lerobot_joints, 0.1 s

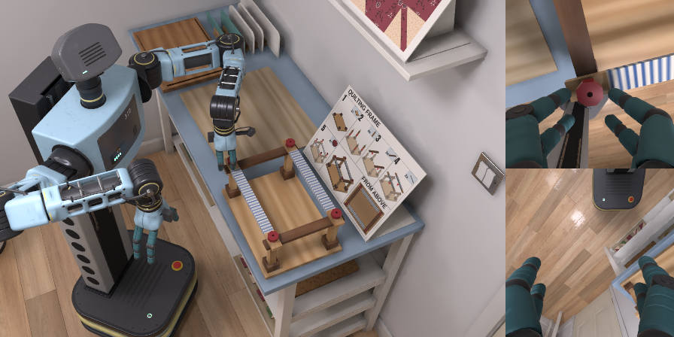R joints -12 125 35 122 129 -87 -45, 360 -251 1137, 0 0 -100, 0 100 0, 112, tips 19 -66 131, 19 66 131, -19 66 131, -19 -66 131. L joints 88 49 -80 125 93 -97 -164, 373 140 1010, 0 0 -100, 50 -87 0, 42, tips 19 29 131, 19 -30 131, -19 -27 131, -19 27 131. Torso joints 705. Base. Camera 832 -851 2259, -23 61 -76, 93 36 1
{"right_j1.pos": -11.7, "right_j2.pos": 125.0, "right_j3.pos": 34.7, "right_j4.pos": 121.7, "right_j5.pos": 129.2, "right_j6.pos": -87.2, "right_j7.pos": -44.9, "right_grip.pos": 100, "right_thumb_x.pos": 18.6, "right_thumb_y.pos": -65.9, "right_thumb_z.pos": 131.2, "right_index_x.pos": 18.6, "right_index_y.pos": 65.7, "right_index_z.pos": 131.2, "right_middle_x.pos": -18.6, "right_middle_y.pos": 65.7, "right_middle_z.pos": 131.2, "right_ring_x.pos": -18.6, "right_ring_y.pos": -65.7, "right_ring_z.pos": 131.2, "left_j1.pos": 88.0, "left_j2.pos": 49.3, "left_j3.pos": -80.5, "left_j4.pos": 125.2, "left_j5.pos": 93.5, "left_j6.pos": -97.3, "left_j7.pos": -164.1, "left_grip.pos": 38, "left_thumb_x.pos": 18.8, "left_thumb_y.pos": 29.1, "left_thumb_z.pos": 131.1, "left_index_x.pos": 18.6, "left_index_y.pos": -29.5, "left_index_z.pos": 130.7, "left_middle_x.pos": -18.6, "left_middle_y.pos": -27.1, "left_middle_z.pos": 130.7, "left_ring_x.pos": -18.6, "left_ring_y.pos": 27.4, "left_ring_z.pos": 130.8, "t1.pos": 704.9, "forward.pos": 0.0, "left.pos": 0.0, "turn_left.pos": 0.0}

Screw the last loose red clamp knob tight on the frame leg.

{"right_j1.pos": -11.7, "right_j2.pos": 125.0, "right_j3.pos": 34.7, "right_j4.pos": 121.7, "right_j5.pos": 129.2, "right_j6.pos": -87.2, "right_j7.pos": -44.9, "right_grip.pos": 100, "right_thumb_x.pos": 18.6, "right_thumb_y.pos": -65.8, "right_thumb_z.pos": 131.2, "right_index_x.pos": 18.6, "right_index_y.pos": 65.7, "right_index_z.pos": 131.2, "right_middle_x.pos": -18.6, "right_middle_y.pos": 65.7, "right_middle_z.pos": 131.2, "right_ring_x.pos": -18.6, "right_ring_y.pos": -65.7, "right_ring_z.pos": 131.2, "left_j1.pos": 88.1, "left_j2.pos": 49.2, "left_j3.pos": -80.5, "left_j4.pos": 124.9, "left_j5.pos": 93.6, "left_j6.pos": -97.4, "left_j7.pos": -161.3, "left_grip.pos": 38, "left_thumb_x.pos": 18.8, "left_thumb_y.pos": 29.3, "left_thumb_z.pos": 130.5, "left_index_x.pos": 18.6, "left_index_y.pos": -29.7, "left_index_z.pos": 130.6, "left_middle_x.pos": -18.6, "left_middle_y.pos": -28.1, "left_middle_z.pos": 131.0, "left_ring_x.pos": -18.6, "left_ring_y.pos": 28.7, "left_ring_z.pos": 131.0, "t1.pos": 704.9, "forward.pos": -0.1, "left.pos": 0.1, "turn_left.pos": 0.0}
